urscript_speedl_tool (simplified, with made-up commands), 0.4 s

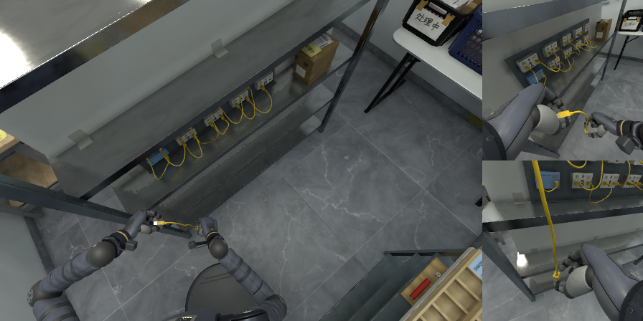R -289 1162 119, -54 84 -3, -5 0 100, 10, tips 15 29 125, 15 64 126, 6 44 74, -10 40 66, -21 39 60. L -375 911 111, 47 88 3, 5 0 -100, 3, tips 16 -34 125, 16 -59 125, 7 -45 63, -10 -43 56, -22 -42 51. Base. Camera 2026, -7 93 36, 100 8 0

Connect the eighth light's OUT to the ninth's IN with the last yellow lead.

right: speedl(in_tool([-0.001, 0.001, 0.009, 0.00, 0.03, 0.00]), a=5)
right: rq_move(229)
right: set_thumb([0.000, 0.000, 0.000])
right: set_index([0.000, 0.000, 0.000])
right: set_middle([0.000, 0.000, 0.000])
right: set_ring([0.000, 0.000, 0.000])
right: set_little([0.000, 0.000, 0.000])
left: speedl(in_tool([0.000, 0.000, 0.000, 0.00, 0.00, 0.00]), a=5)
left: rq_move(255)
left: set_thumb([0.000, 0.000, 0.000])
left: set_index([0.000, 0.000, 0.000])
left: set_middle([0.000, 0.000, 0.000])
left: set_ring([0.000, 0.000, 0.000])
left: set_little([0.000, 0.000, 0.000])
set_base([0.000, 0.000, 0.000])
